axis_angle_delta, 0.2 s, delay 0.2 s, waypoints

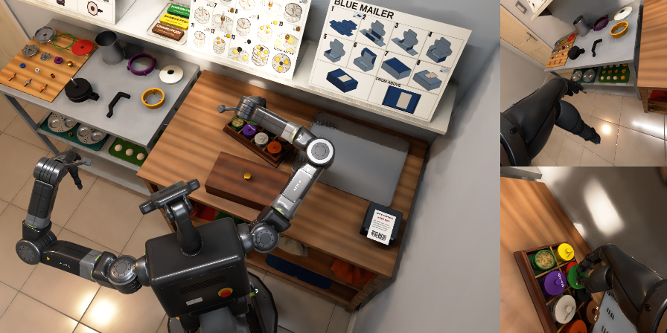R 597 -348 126, -3 -14 -99, 92 -38 3, 3, tips 15 38 124, 24 55 125, 6 59 125, -10 42 56, -22 41 51. L 479 328 228, 0 0 -100, -100 0 0, 96, tips 15 12 123, 21 -106 124, 4 -106 125, -13 -107 122, -28 -104 102. Base. Camera -359 -88 1471, 48 -11 -87, -28 -96 -3

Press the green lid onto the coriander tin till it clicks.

right position: 2.8 4.9 -0.5; rotation: -0.13 -0.05 0.99 5.0; gripper: 0.0; thumb: 0.1 1.4 -0.5; index: -0.1 -0.5 -0.2; middle: 0.0 -0.7 -0.3; ring: 0.0 0.0 0.0; little: 0.1 -0.1 0.1
left position: 0.0 0.0 0.0; rotation: -1.00 -0.10 0.00 0.1
base: 0.0 0.0 0.0
